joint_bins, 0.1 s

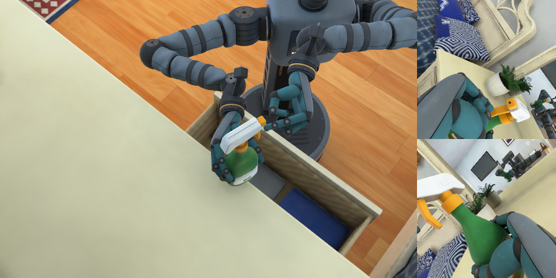R joints 106 74 -88 130 18 -65 159, 525 -233 637, 87 49 -8, 49 -86 15, 66, tips 16 10 124, 20 97 126, 4 86 126, -13 88 122, -28 91 109. L joints 132 4 -89 89 -125 66 -4, 481 -184 738, 50 -86 -9, -84 -51 17, 0, tips 21 -44 80, 17 -48 125, 6 -43 74, -10 -40 66, -22 -38 60. Torso joints 536. Camera 881 -297 1555, -42 -1 -91, 6 100 -5

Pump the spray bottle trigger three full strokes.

128 128 128 128 128 128 128 138 128 128 128 128 128 128 128 128 128 128 128 128 128 128 128 127 122 128 119 128 126 126 0 128 128 128 128 128 128 128 128 128 128 128 128 128 128 128 128
